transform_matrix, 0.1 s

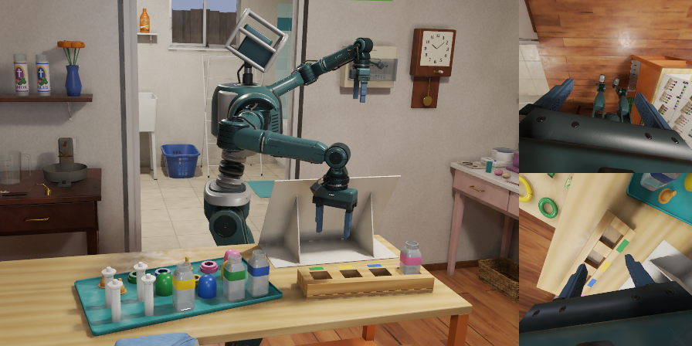R 248 -652 177, 0 0 -100, -83 55 -1, 68. L 494 176 447, 0 0 -100, 0 -100 0, 110. Base. Camera -48 -2035 689, 6 97 -25, 100 -6 3
right matrix: -0.551 -0.834 0.004 0.248 -0.834 0.551 -0.005 -0.652 0.001 -0.006 -1.000 0.177; gripper: 0.068
left matrix: 1.000 0.001 -0.001 0.494 0.001 -1.000 0.000 0.176 -0.001 0.000 -1.000 0.447; gripper: 0.110
base: 0.000 0.000 0.000

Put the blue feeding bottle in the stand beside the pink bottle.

right matrix: -0.725 -0.689 0.003 0.183 -0.689 0.725 0.001 -0.661 -0.002 -0.002 -1.000 0.174
left matrix: 1.000 0.002 0.000 0.494 0.002 -1.000 0.000 0.176 0.000 0.000 -1.000 0.448
